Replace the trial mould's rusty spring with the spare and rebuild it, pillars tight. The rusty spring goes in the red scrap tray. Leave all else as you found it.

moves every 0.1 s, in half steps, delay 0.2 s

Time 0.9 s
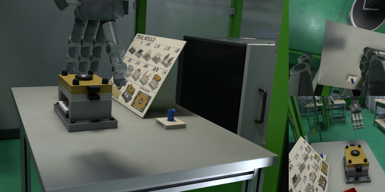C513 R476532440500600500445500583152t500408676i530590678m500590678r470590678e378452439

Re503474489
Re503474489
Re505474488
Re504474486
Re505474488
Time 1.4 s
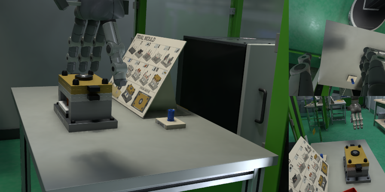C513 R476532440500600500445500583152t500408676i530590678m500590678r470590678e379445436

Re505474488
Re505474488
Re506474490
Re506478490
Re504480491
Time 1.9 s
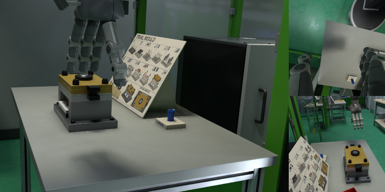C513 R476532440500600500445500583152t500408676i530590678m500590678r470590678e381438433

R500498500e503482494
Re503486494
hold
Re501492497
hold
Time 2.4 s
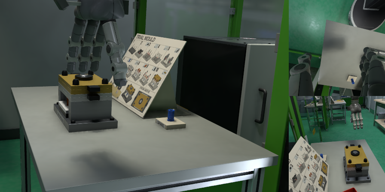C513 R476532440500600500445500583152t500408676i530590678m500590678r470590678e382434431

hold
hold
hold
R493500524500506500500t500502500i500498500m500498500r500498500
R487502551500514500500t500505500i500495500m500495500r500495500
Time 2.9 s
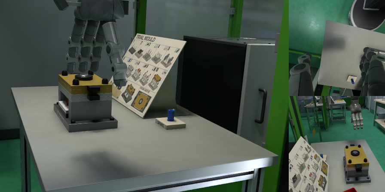C513 R476532440500600500445500583152t500408676i530590678m500590678r470590678e382433431

R478504583500526500500
R473508607500540500500t500504500i500496500m500496500r500496500
R468510619500554500500t500503500i500496500m500496500r500496500e510448559
R467510621500566500500t500501500i500501500m500501500r500501500e517430591
R471508612500572500500t500507502i500497501m500497501r500497501e516428610
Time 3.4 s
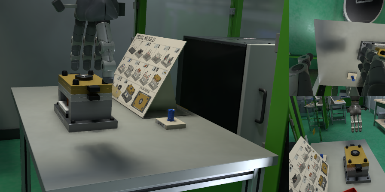C513 R471534460500600500468500595147t500413676i530584679m500584679r470584679e383425440

R474508601502574499500t500501499i500499499m500499499r500499499e512438612
R476506593502574499500t500506502i500496501m500496501r500496501e508456592
R475504592503574501500t500515503i500492502m500492502r500492502
R476506593503574501500t500501500i500499500m500499500r500499500
R474508601500572500500t500505500i500497500m500497500r500497500
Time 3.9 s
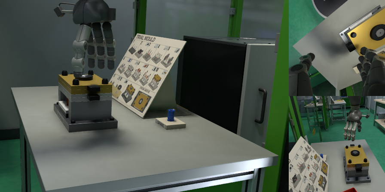C513 R463537490500600499536501593139t500419677i530581679m500581679r470581679e387410466

R470508611500568500500t500491497i500504498m500504498r500504498
R471508608502560499500
R476508593502548499500i500504499m500504499r500504499
R482506570501534502500t500497499
R489504545501520502500
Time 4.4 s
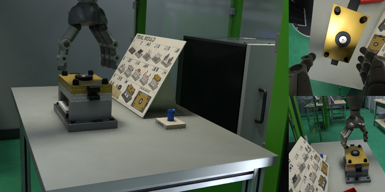C513 R456539518500600499585500553139t500418677i530580678m500580678r470580678e389407483

R495502524502510499500
hold
hold
hold
hold
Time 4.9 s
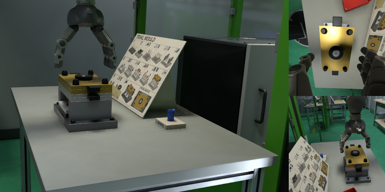C513 R454540527500600500591500540142t500416676i530582678m500582678r470582678e390407487

R498516497e513508490
R497536495
R498554497
R498560501
R498548501
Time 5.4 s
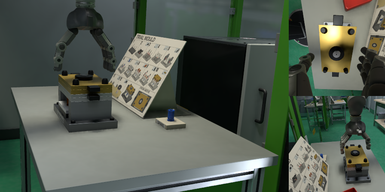C513 R454545526500600500591500541142t500416676i530582678m500582678r470582678e395410485

R500530500
R499514498
hold
hold
hold
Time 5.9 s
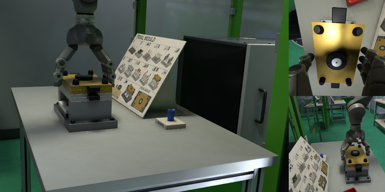C513 R453555526500600500591500541142t500416676i530582678m500582678r470582678e399413486

hold
Rt500509500i500492500m500492500r500492500
Rt500513500i500488500m500488500r500488500
Ri500488500m500488500r500488500
Rt500507500i500489500m500489500r500489500
Rt500499501i500498500m500498500r500498500
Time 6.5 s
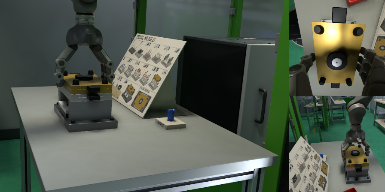C513 R453555526500600500591500541123t500426676i530571678m500571678r470571678e399413486

Rt500515503i500493501m500493501r500492501
Rt500530503i500486502m500486502r500486502
Rt500534502i500483502m500483502r500483502
Rt500535500i500478501m500478501r500478501
Rt500536499
hold
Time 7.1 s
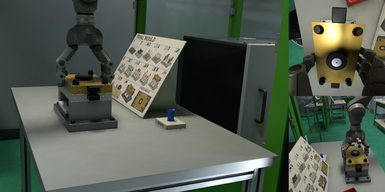C513 R453555526500600500591500541120t500427677i530570678m500570678r470570678e399413486

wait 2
R500488500
R501474502
R503452501
R503434501
R503414498
R507414492
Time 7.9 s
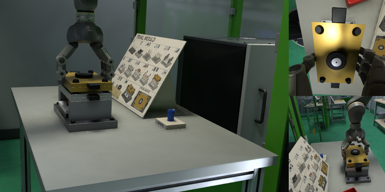C513 R454549526500600500591500541120t500427677i530570678m500570678r470570678e395410486

R522432474e477490483
R539456455e502508474
R562478434e518518471
R569492423e531526469
R570500420500500500500e536532466
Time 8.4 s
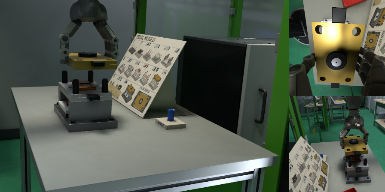C513 R460535519500600500591500541120t500427677i530570678m500570678r470570678e390408481

R570502420e535536469
R570502420e536538471
R571502422
R569508423
R567516424
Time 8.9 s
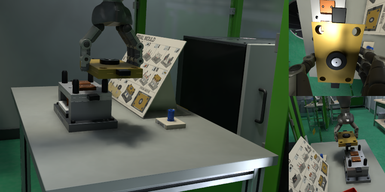C513 R480538497499600500591501541120t500427677i530570678m500570678r470570678e401418471

R565528427
R561538432
R553554439
R544566452
R532576466e538568481
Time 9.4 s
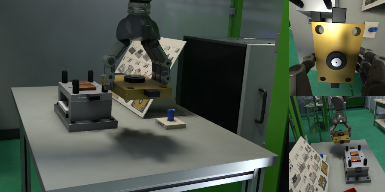C513 R500551474499600500591501541120t500427677i530570678m500570678r470570678e414435465

R521578479
R509564491
R502542499
R499522503
R499510503
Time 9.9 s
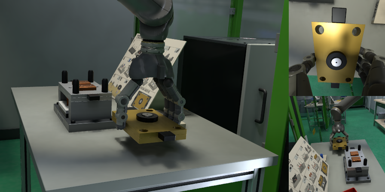C513 R505573469499600500591501541120t500427677i530570678m500570678r470570678e422452462

R498498501
hold
hold
hold
hold
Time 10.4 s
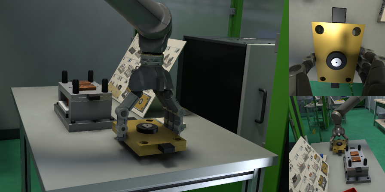C513 R505576469500600500591500541120t500427677i530570678m500570678r470570678e422453462

hold
hold
R498486501
R497484502
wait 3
R500496500
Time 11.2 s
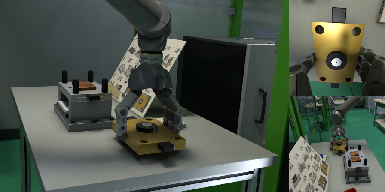C513 R505576469500600500591500541120t500427677i530570678m500570678r470570678e422453462

R500506500
R498510501
R498508501
R498504501
R498500501
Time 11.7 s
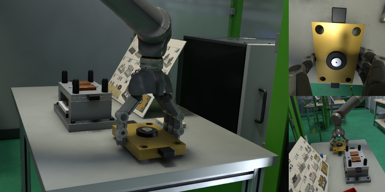C513 R505580469499600500591501541120t500427677i530570678m500570678r470570678e423455462

R500494500
hold
hold
R498500501t500531501i500486502m500481501r500486502
Rt500519504i500498501m500491503r500498501
Rt500496503i500528496m500500503r500528496
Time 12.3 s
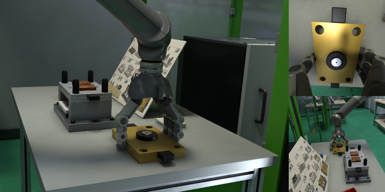C513 R505581469500600500591500541120t500427677i530570678m500570678r470570678e424457462

Rt500484500i500540489m500516501r500543487
Rt500482498i500540485m500514500r500547479
Ri500523487m500513498r500527484
Ri500514490m500508498r500515489
Rt500497499i500510492r500506495
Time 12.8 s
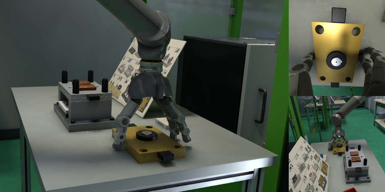C513 R505581469500600500591500541151t500411677i530613666m500585679r470619662e424456462

Ri500507495
R499492498t500508500i500505496m500491500
R500474500t500512500m500488500
R499446503t500511500m500489500
R494418506t500509499m500490499e478450501
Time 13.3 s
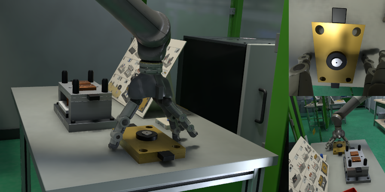C513 R505579469500600500591500541143t500415677i530624657m500582679r470624657e423455462

R488400516500514500500t500507499m500489499e472436507
R482390529500536500500t500506500m500489500e468424520
R472396545501558502500t500506500m500488500e465414549
R461408561499578503500t500507500m500487500e466408583
R454426574499588503500t500508500m500488500e463418585
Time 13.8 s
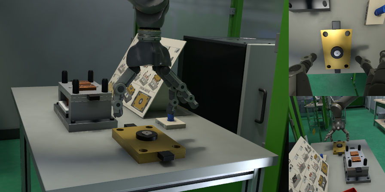C513 R501553475501600500599499516116t500426676i530625657m500565678r470625657e415435468

R450444583501588502500t500508499m500488500
R448460584501586502500t500509499m500488500
R446474585501584502500t500509500m500488500
R446484587501582502500t500509500m500488500
R446492587501582502500t500510500m500488500
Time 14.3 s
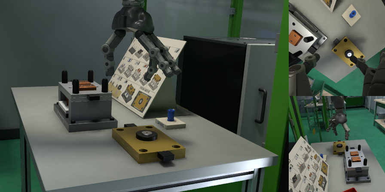C513 R487538497500600500578500437085t500438676i530625657m500546678r470625657e404417488

R447496586500582500500t500510500m500488500
R447500586500580500500t500510500m500488500
R446500585501578502500t500512500m500488500e472480548
R448500584501578502500t500512500m500495500e472484545
R448502584500578500500t500512500m500495500e472486548
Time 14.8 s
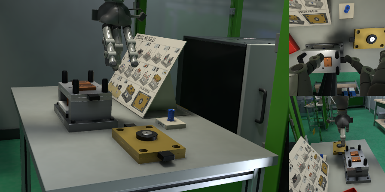C513 R472537521500600500511500401054t500452676i530625657m500529678r470625657e395409503

R446500585500578500500t500512500m500497500e470488549
R449502581500578500500t500512500e473492547
R454510574500578500500t500512500
R462518560501566502500t500505499i500499501m500491498r500499501
R478520538501540502500t500502500i500500501m500499500r500500501
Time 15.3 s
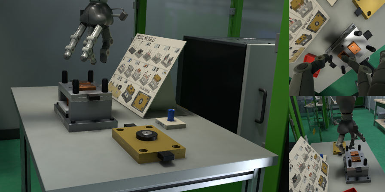C513 R460538542501600500445501416033t500467676i530625657m500524678r470625657e387406517

R490518515500518500500t500503499m500497499
R497510504t500513497i500495505m500486495r500495505
R498502501500500500500t500504500i500499500m500503501r500499500
Ri500502498r500502498
hold
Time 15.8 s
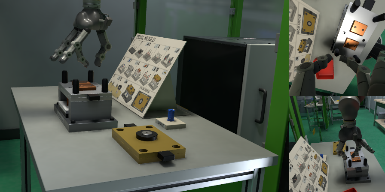C513 R455542549500600500425500434012t500478674i530621660m500513675r470621660e387407521

Rt500498501
hold
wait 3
R503502501
hold
R502502499
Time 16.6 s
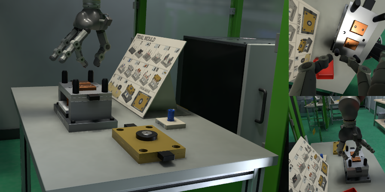C513 R455542549500600500425500434024t500475676i530625656m500523678r470625656e387407521

hold
hold
R500518500
R498536501
R498540501
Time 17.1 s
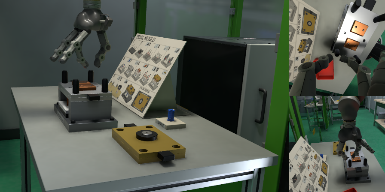C513 R455544549500600500425500434024t500475676i530625656m500523678r470625656e388408521

R500530500
R500516500
R500504500
hold
hold
